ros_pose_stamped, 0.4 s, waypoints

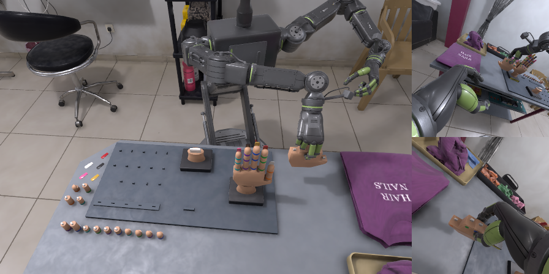R 581 72 176, 0 -2 -100, 96 -28 0, 22, tips 14 28 124, 23 65 125, 7 66 125, -10 43 56, -22 42 51. L 320 382 179, 10 -89 -45, -99 -11 -1, 50, tips 15 -14 124, 24 -79 125, 6 -80 126, -10 -40 66, -22 -39 60. Base. Camera 1055 -335 871, -65 10 -75, 19 98 -4
right_pose: {position: {x: 0.5807, y: 0.0723, z: 0.1764}, orientation: {x: 0.800, y: 0.599, z: -0.007, w: 0.005}}
right_gripper: {position: 0.0223}
right_thumb: {thumb_x: 0.0140, thumb_y: 0.0279, thumb_z: 0.1240}
right_index: {index_x: 0.0233, index_y: 0.0649, index_z: 0.1254}
right_middle: {middle_x: 0.0065, middle_y: 0.0656, middle_z: 0.1254}
right_ring: {ring_x: -0.0100, ring_y: 0.0427, ring_z: 0.0560}
right_little: {little_x: -0.0219, little_y: 0.0418, little_z: 0.0511}
left_pose: {position: {x: 0.3196, y: 0.3818, z: 0.1786}, orientation: {x: 0.633, y: -0.569, z: 0.393, w: 0.347}}
left_gripper: {position: 0.0503}
left_thumb: {thumb_x: 0.0150, thumb_y: -0.0140, thumb_z: 0.1240}
left_index: {index_x: 0.0236, index_y: -0.0790, index_z: 0.1253}
left_middle: {middle_x: 0.0062, middle_y: -0.0796, middle_z: 0.1255}
left_ring: {ring_x: -0.0103, ring_y: -0.0402, ring_z: 0.0658}
left_little: {little_x: -0.0216, little_y: -0.0388, little_z: 0.0597}
base: {forward: 0.0000, left: 0.0000, turn_left: 0.000}

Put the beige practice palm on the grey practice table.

right_pose: {position: {x: 0.6159, y: 0.0693, z: 0.1076}, orientation: {x: 0.801, y: 0.599, z: -0.002, w: 0.006}}
right_gripper: {position: 0.0075}
right_thumb: {thumb_x: 0.0167, thumb_y: 0.0519, thumb_z: 0.1160}
right_index: {index_x: 0.0217, index_y: 0.0520, index_z: 0.1216}
right_middle: {middle_x: 0.0060, middle_y: 0.0545, middle_z: 0.1212}
right_ring: {ring_x: -0.0102, ring_y: 0.0429, ring_z: 0.0556}
right_little: {little_x: -0.0213, little_y: 0.0411, little_z: 0.0514}
left_pose: {position: {x: 0.3201, y: 0.3814, z: 0.1786}, orientation: {x: 0.633, y: -0.569, z: 0.393, w: 0.347}}
left_gripper: {position: 0.0505}
left_thumb: {thumb_x: 0.0150, thumb_y: -0.0135, thumb_z: 0.1239}
left_middle: {middle_x: 0.0062, middle_y: -0.0797, middle_z: 0.1255}
left_ring: {ring_x: -0.0104, ring_y: -0.0404, ring_z: 0.0653}
left_little: {little_x: -0.0209, little_y: -0.0396, little_z: 0.0593}
base: {forward: 0.0001, left: -0.0002, turn_left: 0.000}
